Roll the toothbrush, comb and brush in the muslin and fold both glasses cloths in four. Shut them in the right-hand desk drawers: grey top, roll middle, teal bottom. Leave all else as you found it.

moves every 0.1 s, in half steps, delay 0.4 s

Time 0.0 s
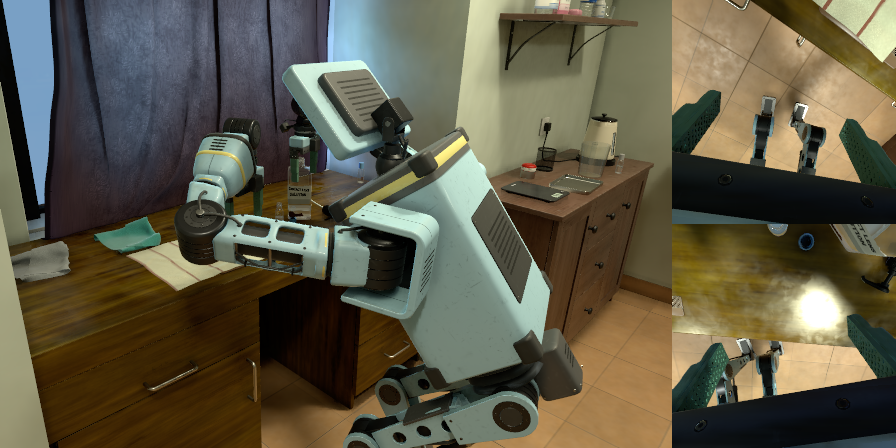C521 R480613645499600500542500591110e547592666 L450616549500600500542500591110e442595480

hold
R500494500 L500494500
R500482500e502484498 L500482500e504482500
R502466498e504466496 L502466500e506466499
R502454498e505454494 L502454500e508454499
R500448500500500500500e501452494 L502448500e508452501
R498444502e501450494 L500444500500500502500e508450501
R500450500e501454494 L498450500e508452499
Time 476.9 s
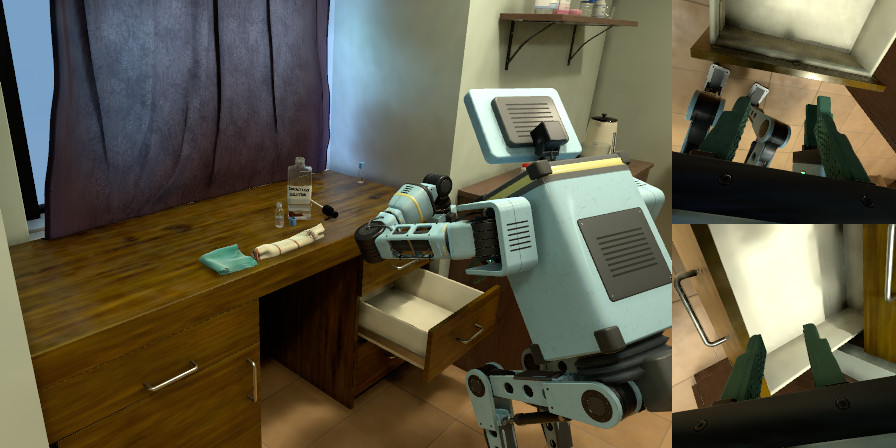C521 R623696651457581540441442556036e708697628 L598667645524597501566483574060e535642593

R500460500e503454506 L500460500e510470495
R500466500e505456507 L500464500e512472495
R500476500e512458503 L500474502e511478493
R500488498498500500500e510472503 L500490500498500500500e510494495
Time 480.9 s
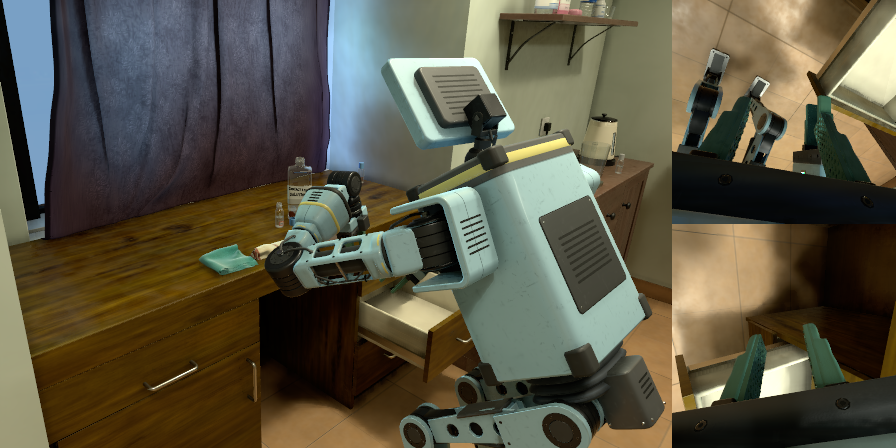C521 R543681597448581526428442538036e634679600 L521651584522597506544484589060e479630517

B541532509
B538530509
B533526508
B525520506
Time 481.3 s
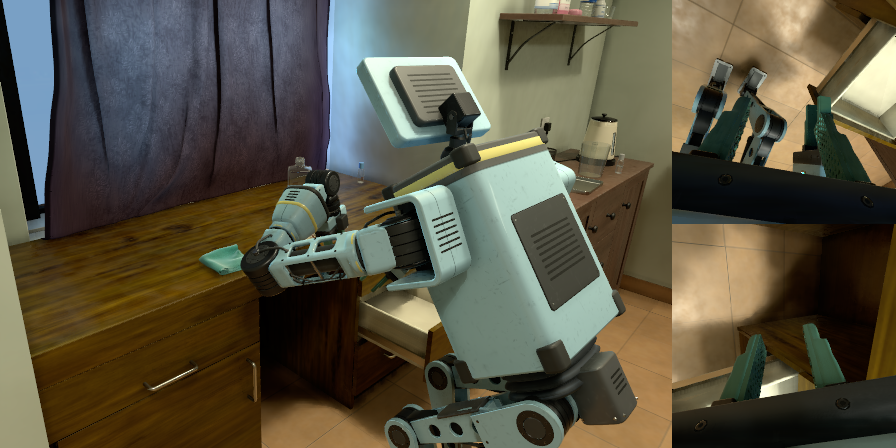C521 R525681598448582525427442537036e614679602 L502652585522597507542484589060e462630516

B516513503
hold
hold
hold
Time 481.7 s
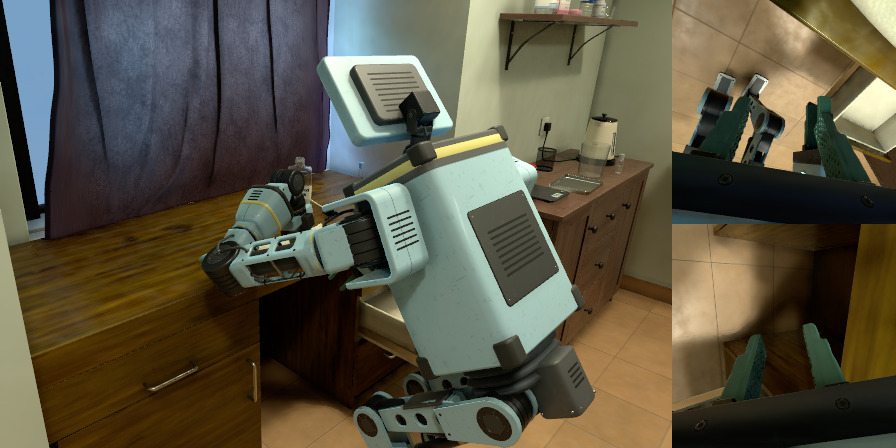C521 R504681598448582524426442535036e594679605 L482652585523597507540484590060e443630515

hold
hold
hold
hold
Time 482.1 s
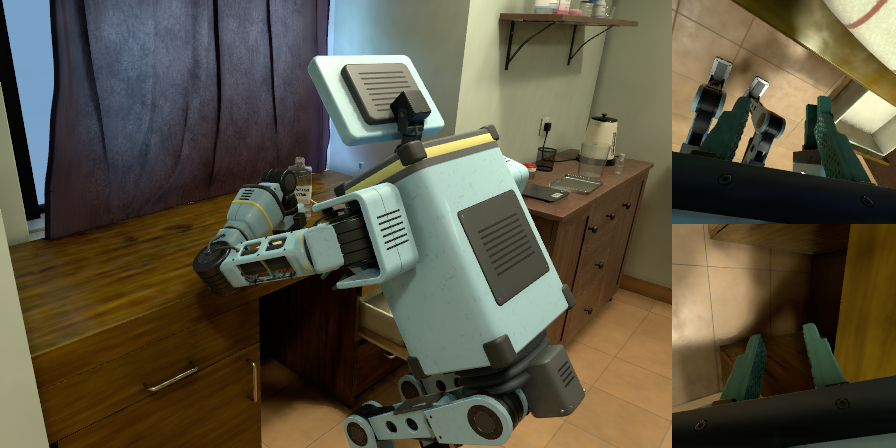C521 R503681598447582524426442535036e592679605 L481652584522597507540484590060e442630515

L492496499500514504516e492480499
L482494498501530508500e484460499
L478492498501536510500e482454496
L478492496501536508500e484454497
